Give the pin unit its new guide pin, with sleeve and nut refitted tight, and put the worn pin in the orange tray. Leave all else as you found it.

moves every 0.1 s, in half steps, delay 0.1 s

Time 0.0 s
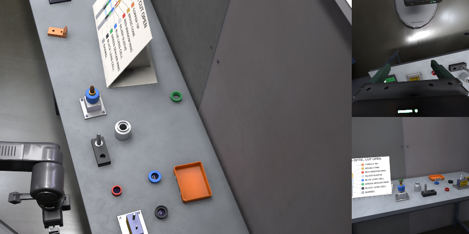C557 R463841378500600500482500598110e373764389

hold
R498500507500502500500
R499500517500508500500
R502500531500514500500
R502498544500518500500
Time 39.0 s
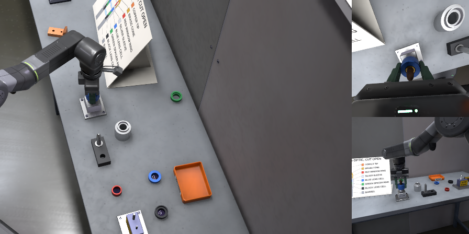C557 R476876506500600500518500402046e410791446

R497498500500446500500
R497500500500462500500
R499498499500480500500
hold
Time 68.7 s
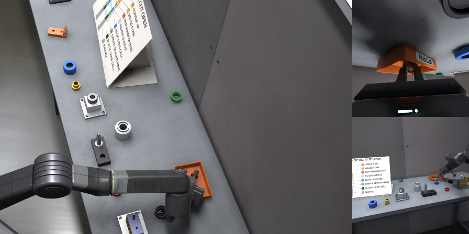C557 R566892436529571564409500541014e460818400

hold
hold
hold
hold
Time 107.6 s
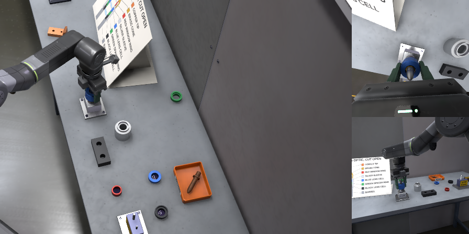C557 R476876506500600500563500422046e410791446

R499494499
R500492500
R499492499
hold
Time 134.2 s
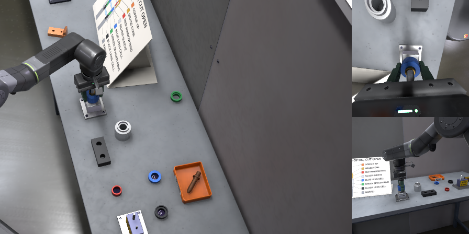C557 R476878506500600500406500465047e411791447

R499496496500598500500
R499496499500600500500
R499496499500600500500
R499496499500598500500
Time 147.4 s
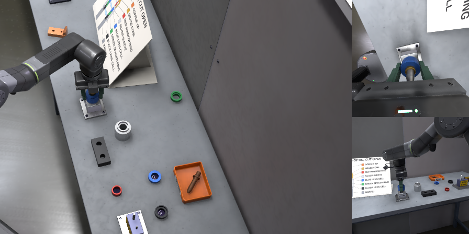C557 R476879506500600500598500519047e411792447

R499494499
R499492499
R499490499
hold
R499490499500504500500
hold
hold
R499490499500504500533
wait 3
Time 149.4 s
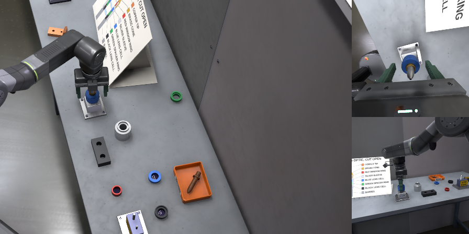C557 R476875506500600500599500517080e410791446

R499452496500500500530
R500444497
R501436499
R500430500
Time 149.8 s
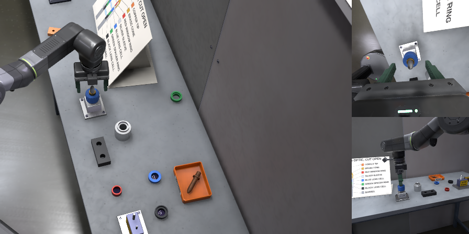C557 R476863506500600500599500517080e409789444

R499430496
R491436484
R484442471
R475456458
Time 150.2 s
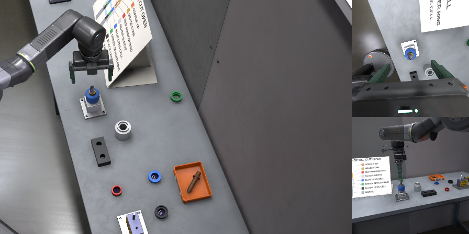C557 R476851505500600500599500517110e407787442

R468472448
R463482442
R463488442
R468490451
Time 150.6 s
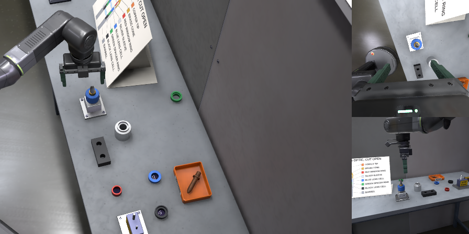C557 R468844493500600500599500517110e399777430

R473490459
R480492467
R486494473
R488496478
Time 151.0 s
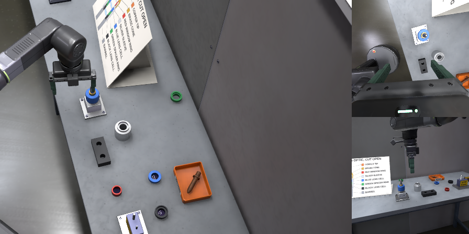C557 R463842486500600500599500517110e395773424

R489496483
hold
R497498494
hold
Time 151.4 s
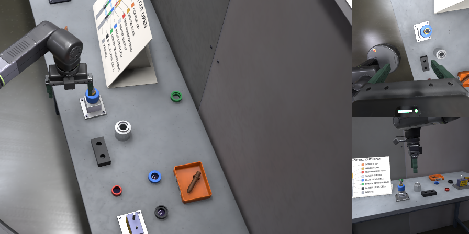C557 R462842483500600500599500517110e393772422

hold
hold
hold
hold
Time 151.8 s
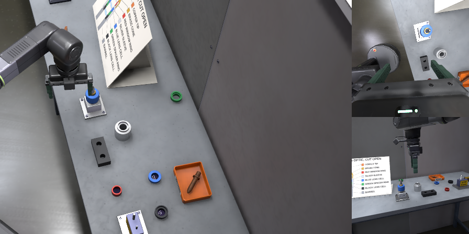C557 R462842483500600500599500517110e393772422

hold
hold
hold
hold
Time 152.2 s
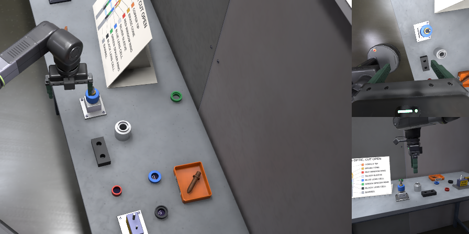C557 R462842483500600500599500517110e393772422

done
